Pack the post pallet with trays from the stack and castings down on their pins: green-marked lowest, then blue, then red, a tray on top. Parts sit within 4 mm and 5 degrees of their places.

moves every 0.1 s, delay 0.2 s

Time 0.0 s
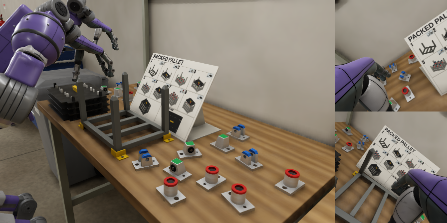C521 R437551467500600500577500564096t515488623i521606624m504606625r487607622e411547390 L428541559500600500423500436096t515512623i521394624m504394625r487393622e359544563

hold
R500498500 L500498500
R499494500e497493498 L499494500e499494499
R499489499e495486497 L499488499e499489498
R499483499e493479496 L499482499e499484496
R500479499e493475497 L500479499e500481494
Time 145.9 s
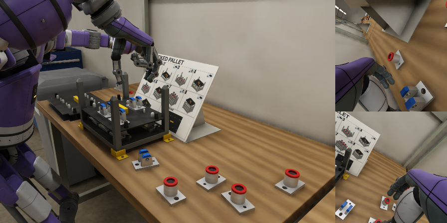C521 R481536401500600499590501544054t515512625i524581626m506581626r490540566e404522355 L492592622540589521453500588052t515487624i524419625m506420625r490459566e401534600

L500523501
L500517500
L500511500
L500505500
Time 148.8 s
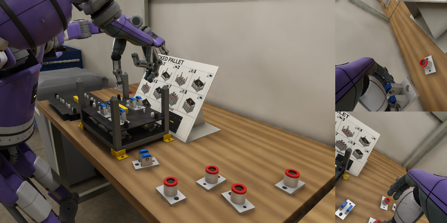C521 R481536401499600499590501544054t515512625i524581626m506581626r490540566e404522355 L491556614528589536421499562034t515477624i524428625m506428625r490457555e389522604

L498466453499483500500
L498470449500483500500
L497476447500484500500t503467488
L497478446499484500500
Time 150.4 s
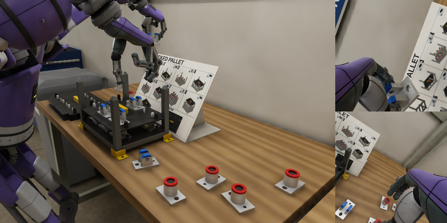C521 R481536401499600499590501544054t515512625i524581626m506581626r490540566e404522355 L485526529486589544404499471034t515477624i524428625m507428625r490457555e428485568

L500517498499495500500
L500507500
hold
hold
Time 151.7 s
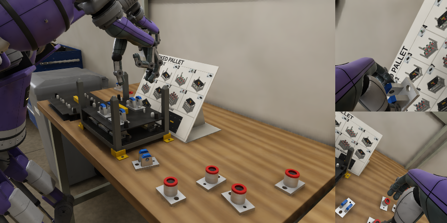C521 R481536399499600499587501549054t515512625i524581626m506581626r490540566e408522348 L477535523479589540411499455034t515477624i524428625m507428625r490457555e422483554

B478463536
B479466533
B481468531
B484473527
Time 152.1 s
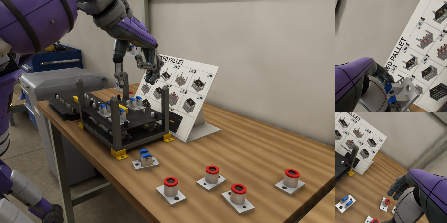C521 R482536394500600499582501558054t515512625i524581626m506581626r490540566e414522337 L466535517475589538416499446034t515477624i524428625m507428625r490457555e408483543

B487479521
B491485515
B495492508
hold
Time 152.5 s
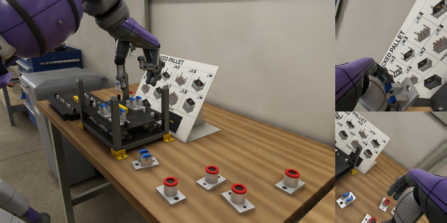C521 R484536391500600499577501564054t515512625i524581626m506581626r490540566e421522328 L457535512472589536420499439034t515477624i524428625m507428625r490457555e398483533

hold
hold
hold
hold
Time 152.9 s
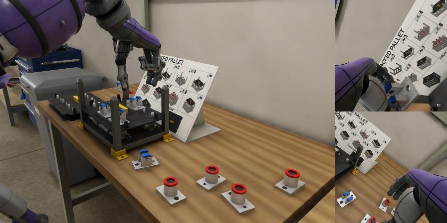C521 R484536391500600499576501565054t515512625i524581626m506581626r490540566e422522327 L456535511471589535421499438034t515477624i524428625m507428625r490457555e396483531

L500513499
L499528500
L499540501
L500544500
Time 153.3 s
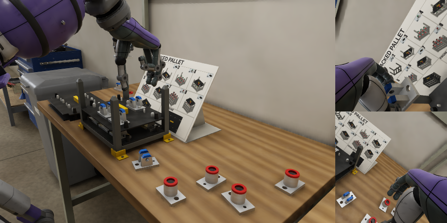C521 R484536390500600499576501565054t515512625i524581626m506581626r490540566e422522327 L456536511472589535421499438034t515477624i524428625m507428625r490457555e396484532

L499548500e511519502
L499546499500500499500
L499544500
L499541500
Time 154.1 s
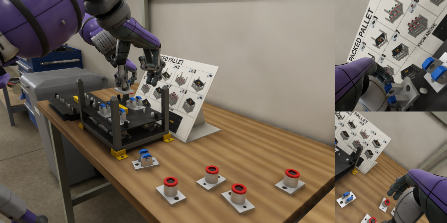C521 R484536391500600499576501565054t515512625i524581626m506581626r490540566e422522327 L455571511472589536421500438034t515477624i524428625m507428625r490457555e405500534

hold
hold
L500504501499500500500e500498499
L500510501e501503500
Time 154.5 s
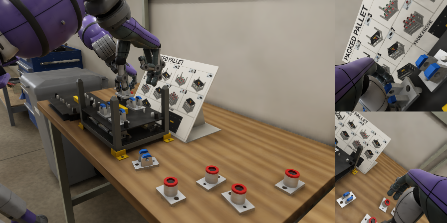C521 R484536391500600499576501565054t515512625i524581626m506581626r490540566e422522327 L455574511472589536421500438034t515477624i524428625m507428625r490457555e406502533

L500512501e502505500
L500512500
L500511500
L500511500
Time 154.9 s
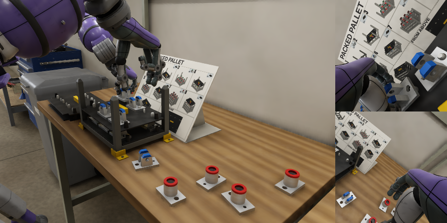C521 R484536391500600499576501565054t515512625i524581626m506581626r490540566e422522327 L455578512472589535421499438034t515477624i524428625m507428625r490457555e406503533

hold
L500502500
hold
hold
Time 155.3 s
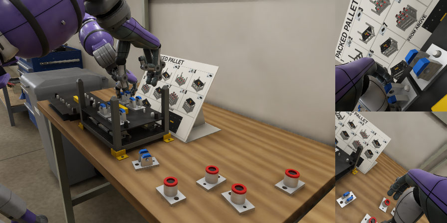C521 R484536391500600499576501565054t515512625i524581626m506581626r490540566e422522327 L455582511472589535421500438034t515477624i524428625m507428625r490457555e407506533

R500512508500492500500t500498500i500502500m500502500 Lt501482496i499509498m500509497
R499524515500485500500 Lt500501500i500501500m500501500
R499531519500481500500 L500499500i500499500m500499500
R499531520501480500500 L500496500t500501500i500498500m500498500
R500531519501480500500 L499487500t500501500i500498500m500498500
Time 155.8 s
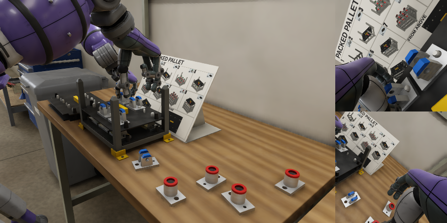C521 R484543395500600499566501575057t515511625i524583626m506583626r490540566e422522327 L455582511472589535421500438036t515479625i524428625m507428625r490457555e407506533

R500531519500481500500 L499476501499501500500t500502500i500497500m500497500
R499531519500481500500 L498462502497504498500t500509500i500492500m500492500r500501504
R499531520500480500500 L496451505495507496500t500508500m500493500r500503506e471473517
R499531520501480500500 L491445509493509495500t500505500i500496500m500496500r500503507e460472523
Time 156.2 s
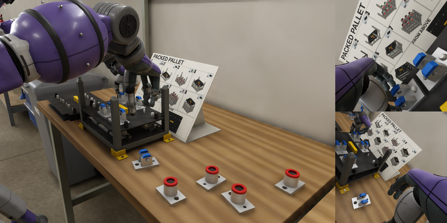C521 R484556403500600499542501591058t515510625i524583626m506583626r490540566e425523328 L455575512472590535421499439041t515481624i524425625m507425625r490457555e405503534

R499531520501480500500 L485446515492510496500r500501506e451478528
R499531519500481500500 L477456523492510496500t500499500r500500505e442489533
R499530520500481499500 L471463531492510496500
R499531520500481499500 L466473537492510496500
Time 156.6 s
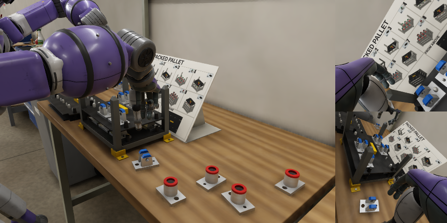C521 R483569411500600500514500599058t515510625i524583626m506583626r490540566e432523332 L451553516483594529413499450054t515488625i524419625m507419625r490460564e390493543

R499532520500480500500 L462481541492511497500
R500530519500480500500e523504522 L461487542492510497500
R500531519501481500500 L461489543491510497500
R500527517501483500500 L461490543491510498500
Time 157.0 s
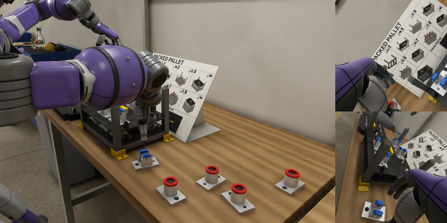C521 R483582419500600500486500599058t515510625i524583626m506583626r490540566e440526340 L437543531492598520407500464053t515487625i524419625m507419625r490460566e361497557

R499525515500485500500 L460490544492510498500
R500514509500491500500 L461490543492510499500
R500505503 L465491539492510499500
L472493531494508499500
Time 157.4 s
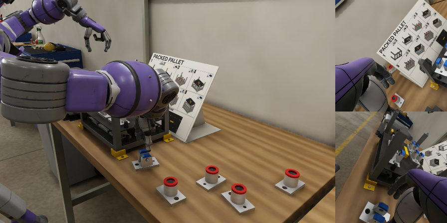C521 R483592426500600500464500593058t515510625i524583626m506583626r490540566e449529349 L421539548499600508402500478053t515487625i524419625m507419625r490460566e333514561

L479495523496506500500
L489498513
hold
R500500500 L500500500500500500500
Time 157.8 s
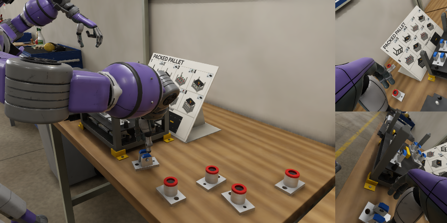C521 R483593426500600500463499593058t515510625i524583626m506583626r490540566e450529350 L410536560500600500401500489053t515487625i524419625m507419625r490460566e321522558

hold
R500502500
R500512500499499499500
R501522501
R500526501
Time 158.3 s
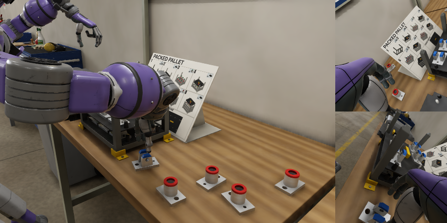C521 R483593426500600500463499593058t515510625i524583626m506583626r490540566e449529350 L410536560500600500401500489053t515487625i524419625m507419625r490460566e320523558

R500523501
R500517500
R500511500
hold
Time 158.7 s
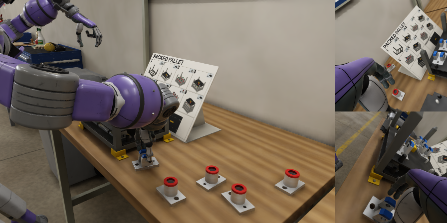C521 R483602426500600499462501593058t515510625i524583626m506583626r490540566e451533352 L410536560500600500401500489053t515487625i524419625m507419625r490460566e320523558

R500502500
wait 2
Rt500505500i500495500m500494500
Rt500511500i500489500m500488500
Rt500512500i500488500m500487500
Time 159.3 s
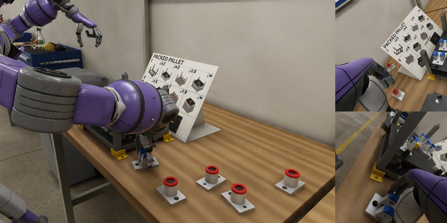C521 R483605426501600500462501593058t515510625i524583626m506583626r490540566e451534352 L410536560500600500401500489053t515487625i524419625m507419625r490460566e320523558

Rt500511500i500488500m500489500
Rt500504500i500494500m500499500
Rt501507498i499496499m500496498
Rt502523493i498490496m500489495r500500498
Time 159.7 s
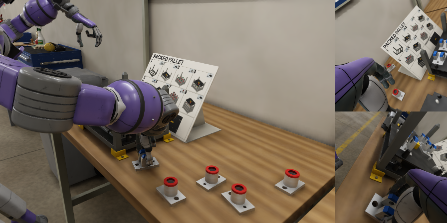C521 R483605426501600500462501593037t515520625i524572626m506572626r490540566e451534352 L410536560500600500401500489053t515487625i524419625m507419625r490460566e320523558

Rt504537486i497482494m499482492r500500497
Rt504539485i498480494m499481492
Rt504539485i498479494m499479492r500500497
R500493500r500500497
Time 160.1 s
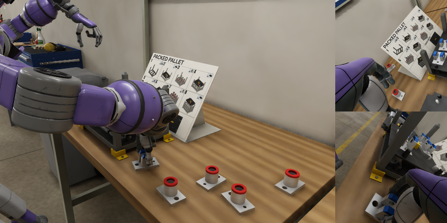C521 R483605426501600500462501593034t515522624i523571625m506571625r490540563e451534352 L410536560500600500401500489053t515487625i524419625m507419625r490460566e320523558

R500482500e499490497
R500468502500504500500t504538485m499480492r500500497e498485495
R499456505500510500500t503536487i497481495m499482493e494482490
R499450510500515500500t503534488i498482495m499483494r500501497e495482492
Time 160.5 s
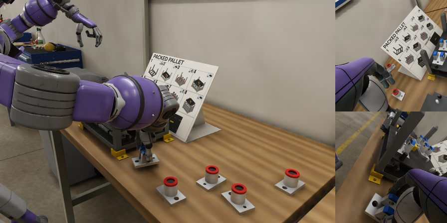C521 R483601426501600500463501593034t515522624i524570625m506570625r490540560e451533352 L410536560500600500401500489053t515487625i524419625m507419625r490460566e320523558

R499449517500517500500t503532489i498483495
R497456527500517501500t502531489m500484494
R497463537500517500500t502530490i498484495r500501499
R495472546500517500500t502529491i498485496m500485495
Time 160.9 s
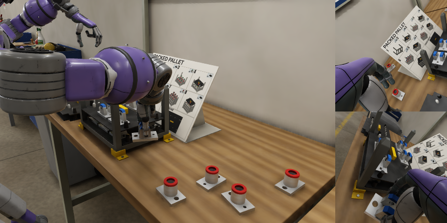C521 R483581432501600499483501599034t515522624i524571625m505570625r490541557e449525348 L410536560500600500401500489053t515487625i524419625m507419625r490460566e320523558

R494480550500517500500r500501499e517484527
R490486551500517500500e517483531
R487489552501517500500e516482534
R481491551501518500500
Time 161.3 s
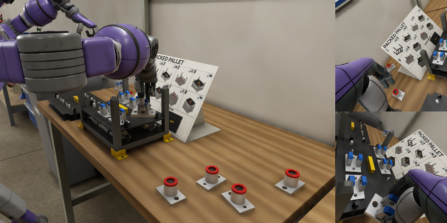C521 R481570450500600499507501600034t514521624i524570625m506570625r490542556e454519356 L410536560500600500401500489053t515487625i524419625m507419625r490460566e320523558

R475495548500518500500t503530490
R469495543500518500500
R462495539501518500500t503531490i498484496m500484494
R457496533501517500500t503532489i498483495
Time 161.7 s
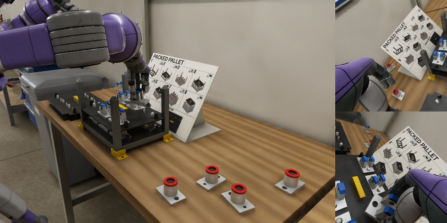C521 R472567471500600499532501595034t514521624i524570625m506571626r490543556e460512372 L410536560500600500401500489053t515487625i524419625m507419625r490460566e320523558

R452496528501517500500e503485545
R451497524500518500500e500483549
R450500520500518500500
R450504518500517500500
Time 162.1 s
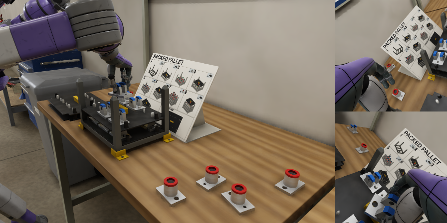C521 R454566484500600499554501584034t514522624i524570625m507571625r490543556e463507389 L410536560500600500401500489053t515487625i524419625m507419625r490460566e321523558

R453513516500517501500
R466519512500514500500
R480523506500511500500
R492518502500507500500e496508519
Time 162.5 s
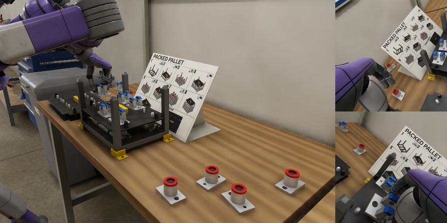C521 R434569491499600499572501569034t514522624i524570625m507571625r490543556e461504411 L410536560500600500401500489053t515487625i524419625m507419625r490460566e321523558

R498509500e498502507
hold
hold
hold
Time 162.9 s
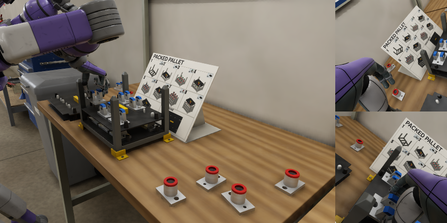C521 R431575492500600499578501563034t514522624i524570625m507571625r490543556e459506421 L410536560500600500401500489053t515487625i524419625m507419625r490460566e321523558

R500506501500501500500
R499511501501502500500
R499514501
R500512500
R500512500
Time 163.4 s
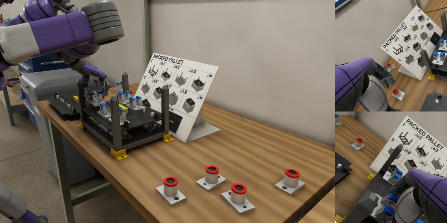C521 R431578492500600500579501562034t514522624i524570625m507571625r490543556e459508422 L410536560500600500401500489053t515487625i524419625m507419625r490460566e320523558

R500511500
R500506500
hold
hold
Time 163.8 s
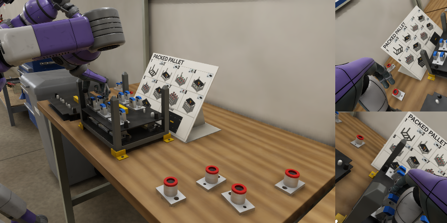C521 R431583493500600500579500561034t514522624i524570625m507571625r490543556e460512423 L410536560500600500401500489053t515487625i524419625m507419625r490460566e320523558

Rt504533489m498483494
R500501500t503525493i499488497m499487496
Rt501509499i500496500m500495499
R500500500t500499500i500501500m501500500
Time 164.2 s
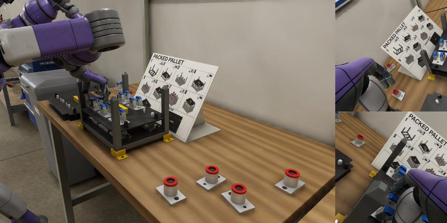C521 R431583493500600500579500561034t514521624i523570625m506570625r490543556e460512423 L410536560500600500401500489053t515487625i524419625m507419625r490460566e320523558

R500499500t500499500i500501500m501501500
R500498500t500499500i500502500m500502500
R500490500t500499500i500502500m500502500
R500481500t500495500i500506500m500506500r500499502e498485497
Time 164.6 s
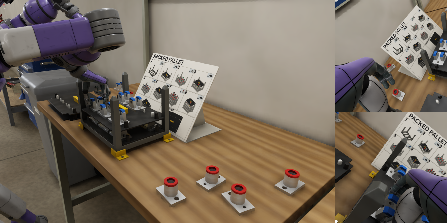C521 R431583492500600500579500561038t514519624i524572626m507572626r490543556e460512423 L410536560500600500401500489053t515487625i524419625m507419625r490460566e320523558

R501469501500501499500t500491500i500510500m500510500r500499505e496478497
R503460502499502499500t501492500r500498506e495474495
R508458506500503500500r500498506e494477495
R513464510500503500500r500499505
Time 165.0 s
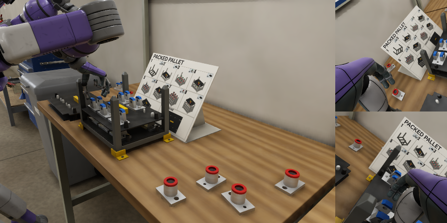C521 R431573493501600500580500561052t514513624i524580626m507580626r490541559e459507422 L410536560500600500401500489053t515487625i524419625m507419625r490460566e321523558

R515476511500502501500i500501500r500500504
R514483511500502500500
R509491507
hold
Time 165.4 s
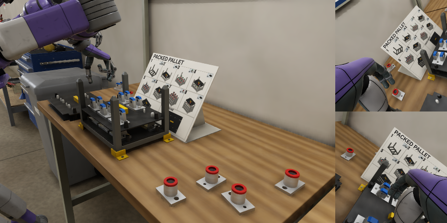C521 R436560497500600500582500558058t515510624i524583626m507583626r490540565e457499420 L410536560500600500401500489053t515487625i524419625m507419625r490460566e320523558

hold
hold
B502502503
B508506511
B516513524
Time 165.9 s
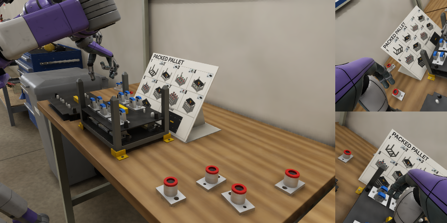C521 R438558498500600500582500557059t515510624i524583626m507583626r490540566e457499420 L410536560500600500401500489053t515487625i524419625m507419625r490460566e320523558

B523520537
B531527549
R500501503 B536532558
B540536564
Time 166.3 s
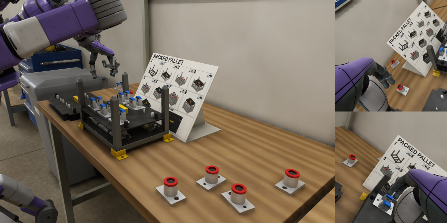C521 R437558508500600500579500562059t515510624i524583626m507583626r490540566e461499432 L405536569500600500402500483053t515487625i524419625m507419625r490460566e316523562

B542539570
B544540571
B543539570
B541537566
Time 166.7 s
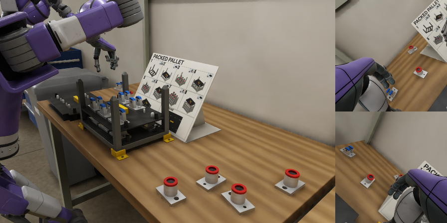C521 R431559542500600500566500575059t515510624i524583626m507583626r490540566e468499471 L389536596500600500406500465053t515487625i524419625m507419625r490460566e302523573

B536533560
B531528551
B524521540
B518515528
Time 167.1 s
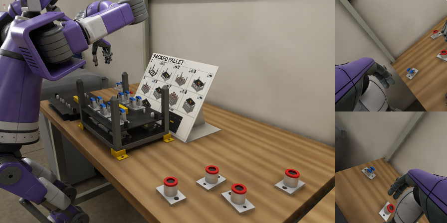C521 R418559576500600500551500586059t515510624i524583626m507583626r490540566e468499513 L366536621500600500414500448053t515487625i524419625m507419625r490460566e286523581

B509508515
hold
hold
hold
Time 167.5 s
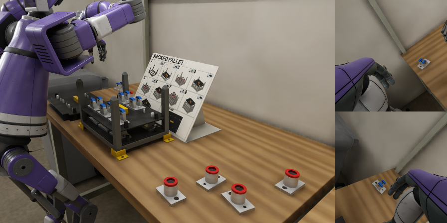C521 R410559591501600500543500590059t515510624i524583626m507583626r490540566e465499532 L354536631500600499419500441053t515487625i524419625m507419625r490460566e278523584

hold
hold
hold
hold
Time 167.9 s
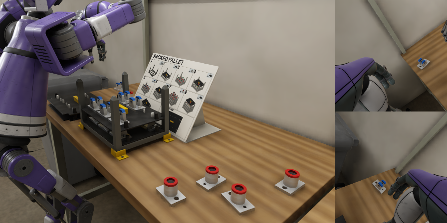C521 R410559590500600500543500590059t515510624i524583626m507583626r490540566e465499532 L354536630500600500419500441053t515487625i524419625m507419625r490460566e278523584

hold
hold
R501502503
R505510513500502500500
